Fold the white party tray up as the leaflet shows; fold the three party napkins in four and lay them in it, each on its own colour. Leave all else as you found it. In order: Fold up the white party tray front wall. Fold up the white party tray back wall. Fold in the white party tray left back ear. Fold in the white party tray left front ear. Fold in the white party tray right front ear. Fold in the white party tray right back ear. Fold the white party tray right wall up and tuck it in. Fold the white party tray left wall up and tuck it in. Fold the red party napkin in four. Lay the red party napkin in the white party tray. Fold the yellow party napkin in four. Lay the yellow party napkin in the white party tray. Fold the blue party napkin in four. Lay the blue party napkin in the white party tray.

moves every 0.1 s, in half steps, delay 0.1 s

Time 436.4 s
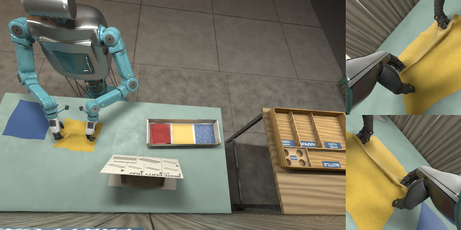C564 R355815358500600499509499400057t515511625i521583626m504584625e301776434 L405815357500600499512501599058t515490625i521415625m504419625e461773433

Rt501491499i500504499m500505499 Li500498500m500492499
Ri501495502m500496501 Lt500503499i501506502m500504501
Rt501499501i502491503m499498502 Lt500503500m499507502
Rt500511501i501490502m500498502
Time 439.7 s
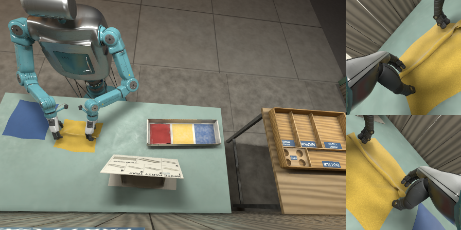C564 R355811358500600500510500400054t515513624i521581626m504582625e301775433 L405811357500600499512501599056t515490625i521418626m504418625e461772431

R526498490500496500500 L506496474498506500500t500497500i500502500
R524498490t500508499i500493499e512492484 L504500478t500498499i500503499
R514500494500498500500t500501500i500499500 L502502486500504500500t501488498i500509499m500504499
R506500498t500506499i500496499m500497499 Lt500498500i500502500m500501500
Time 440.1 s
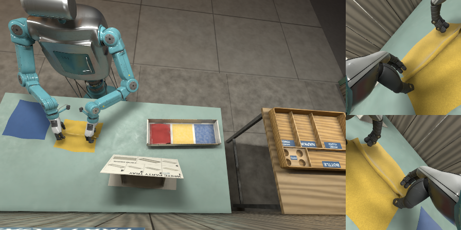C564 R360810356500600499512499401044t515517624i521576625m504577625e304774430 L406810353500600499516501599045t515484625i521424625m504423625e461770429

R502508500t500498500i500502500m500499500 L500506498t500501500i500497500
R500518502i500502500 L502518500
R500526502m500501501 L500526500i500497500m500499500
R498524500 L500524500t500501500
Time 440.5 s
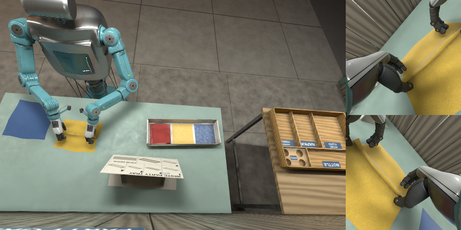C564 R361812356500600499513499401041t515519624i521575625m504576625e304774430 L406812352500600499517501599042t515481624i521424625m504424625e461770429

R500518498 L500518502
R500512500 L500512502
R500512500 L502512500
Rt500500501 L502512500
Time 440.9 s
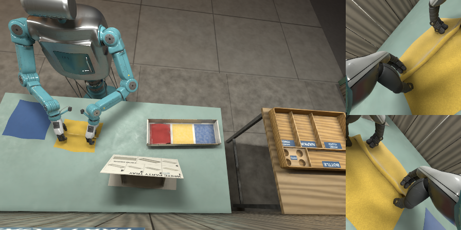C564 R361815356500600499513499401044t515517624i521576625m504576625e305775431 L406815352500600499517501599043t515482624i521424625m504424625e460771430

R498512500 Lt501501500
Rt501500501
hold
Rt501503500i500497500m500496500 Lt500497500i500503500m500503500
Rt501505500i500496500m500495500 Lt500496500i500505500m500505500
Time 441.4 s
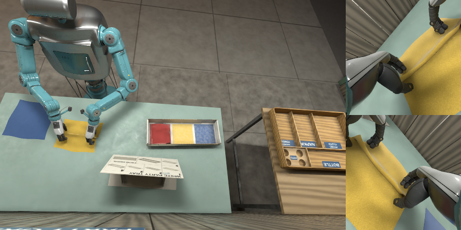C564 R361815356500600499513499401044t514517624i521576625m504576625e305775431 L406815352500600499517501599043t515483624i521424625m504424625e460771429

Ri500496500m500495500
Rt501505500i500496500m500495500 Li500504500m500504500
Rt501505500i500496500m500495500 Lt501496500i500504500m500504500
Rt501505500i500496500m500495500 Li500504500m500504500
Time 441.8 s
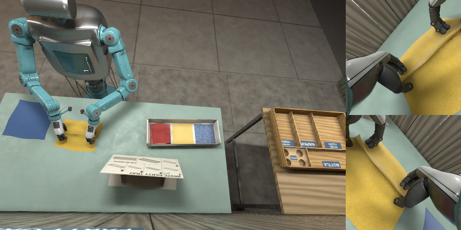C564 R361815356500600499513499401036t514519625i521571625m504570625e305775431 L406815352500600499517501599037t514481624i521429625m504430625e460771429

Rt501506500i500496500m500495500 Lt501501500i500504500m500504500
Rt501506500i500496500m500495500 Li500504500m500504500
Rt501506500i500496500m500495500 Li500504500m500504500
Rt501507500i500496501m500495500 Li500504500m500504500
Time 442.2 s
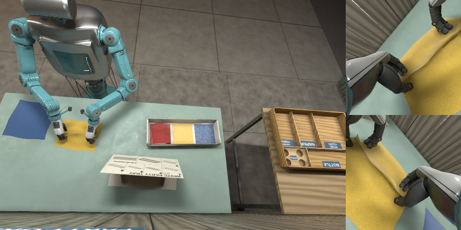C564 R361815356500600499513499401028t514521625i521566625m504563626e305775431 L406815352500600499517501599032t515481624i521434625m504434625e460771429

Rt501501500i500496501m500495500 Li500504500m500504500
Ri500495500m500494500 Li500504500m500504500
Ri500493499m500494499 Li500504500m500504500
Ri500493500m500494500 Li500504500m500504500
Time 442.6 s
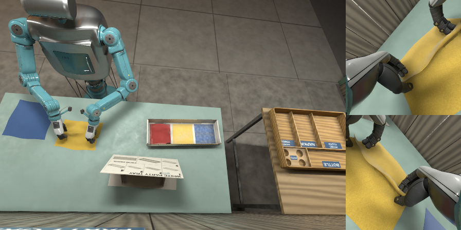C564 R361815356500600499513499401022t514522625i521561626m504557626e305775431 L406815352500600499517501599028t515482624i521438625m504439625e460771429

Ri500494500m500495500 Li500504500m500504500
Ri500494500m500495500 Li500504500m500504500
Ri500493499m500494500 Li500504500m500504500
Ri500493499 Li500504500m500504500
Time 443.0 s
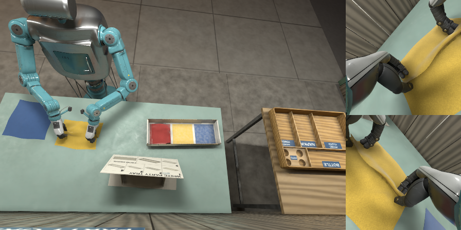C564 R361815356500600499513499401015t515522625i521553626m504550626e305775431 L406815352500600499517501599023t515482624i521443625m504444625e460771429

Rt501505499i500497499m500500499 Li500504500m500504500
Rt501510499i500496499m500499499 Li500504500m500504500
Rt501512498i499496498m500498498 Li500504500m500504500
Ri500498499m500497499 Li500504500m500504501
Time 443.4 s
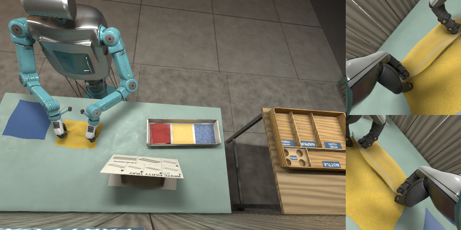C564 R361815356500600499513499401006t515526624i521546624m504548625e305775431 L406815352500600499517501599018t515481624i521448625m504449625e460771429

Rt500508499 Li500504499m500504500
Rt500506499 Lt500494500i500501499m500499500
Lt501489500i500503499m500500499
Lt501489499
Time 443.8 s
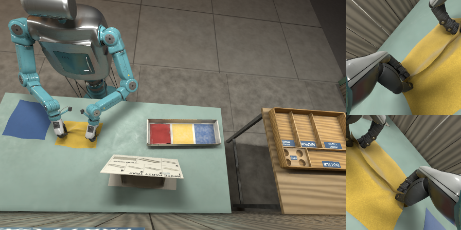C564 R361815356500600499513499401002t516530624i521546624m504547625e305775431 L406815352500600499517501599013t515480624i521452624m504452625e460771429

Rm500497499 Li500503499
Lt501493499i499504499m500503500
hold
Rt500506499i499498499
Lt500494500i500504499m500502500
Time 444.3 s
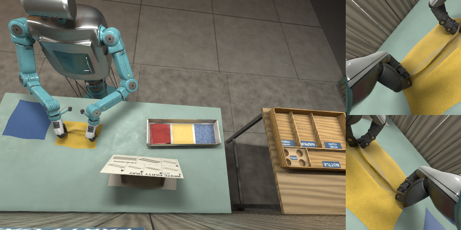C564 R361815356500600499513499401001t516530624i521546624m504547625e305775431 L406815352500600499517501599004t516473624i521453624m504454624e460771429

hold
Lt500494499i500504498
Lt500493499
hold
